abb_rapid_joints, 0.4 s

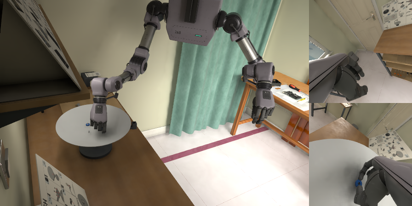R joints 33 3 63 16 -67 -36, 637 -266 142, -3 -13 -99, 86 51 -9, 5, tips 16 31 108, 22 58 110, 5 44 67, -12 41 60, -27 39 54. L joints -1 43 124 27 -82 33, 461 419 307, 0 0 -100, -98 -20 0, 23, tips 15 -28 124, 22 -66 125, 5 -66 125, -11 -40 66, -27 -38 60. Torso joints 630. Base. Camera 1451 218 857, -83 -23 -50, -32 94 9
T_ROB_R: MoveAbsJ [32.8,2.6,63.1,15.6,-66.7,-35.9], vmax, fine, tool0;
T_ROB_R: g_MoveTo 5.4;
T_ROB_R: Set_thumb [15.8,30.6,108.5];
T_ROB_R: Set_index [21.9,58.4,109.6];
T_ROB_R: Set_middle [5.0,43.6,67.0];
T_ROB_R: Set_ring [-11.5,41.2,60.1];
T_ROB_R: Set_little [-27.3,38.5,54.2];
T_ROB_L: MoveAbsJ [-1.4,42.8,124.1,26.7,-82.1,32.9], vmax, fine, tool0;
T_ROB_L: g_MoveTo 23.0;
T_ROB_L: Set_thumb [15.2,-27.9,123.8];
T_ROB_L: Set_index [22.2,-66.2,125.1];
T_ROB_L: Set_middle [5.0,-65.5,125.2];
T_ROB_L: Set_ring [-11.3,-39.9,65.9];
T_ROB_L: Set_little [-27.0,-37.6,59.6];
Set_torso [630.0];
Set_base [0.0,0.0,0.0];

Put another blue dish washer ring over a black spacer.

T_ROB_R: MoveAbsJ [32.6,2.6,62.1,15.8,-65.5,-36.3], vmax, fine, tool0;
T_ROB_R: g_MoveTo 0.0;
T_ROB_R: Set_thumb [16.5,34.3,107.2];
T_ROB_R: Set_index [21.9,55.3,108.3];
T_ROB_R: Set_middle [5.0,43.6,67.7];
T_ROB_R: Set_ring [-11.4,40.8,60.4];
T_ROB_R: Set_little [-27.1,38.6,54.1];
T_ROB_L: Set_thumb [15.2,-28.0,124.2];
T_ROB_L: Set_index [22.2,-66.0,125.1];
T_ROB_L: Set_middle [5.0,-65.4,125.2];
T_ROB_L: Set_ring [-11.5,-39.8,65.7];
T_ROB_L: Set_little [-27.1,-37.8,60.0];
